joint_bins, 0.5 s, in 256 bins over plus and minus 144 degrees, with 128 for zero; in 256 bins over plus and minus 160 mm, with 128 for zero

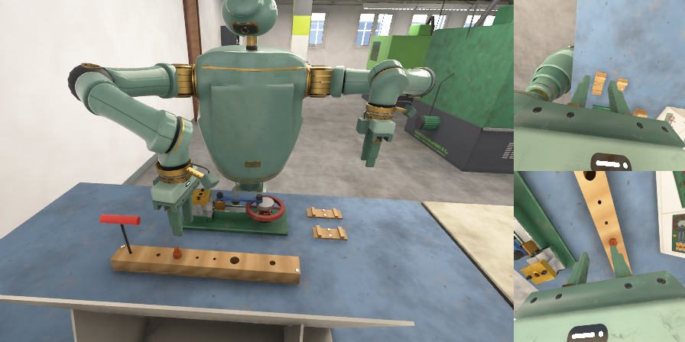R joints 104 35 -107 89 -111 93 -47, 526 -189 106, 0 0 -100, 95 -31 0, 39. L joints 104 69 -88 125 136 -117 -4, 383 300 183, 0 0 -100, 99 -17 0, 34. Torso joints 344. Base. Camera 982 -75 473, -88 10 -46, 10 99 2

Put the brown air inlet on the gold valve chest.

128 127 127 122 129 127 118 100 128 128 128 128 128 128 128 78 128 128 128 128
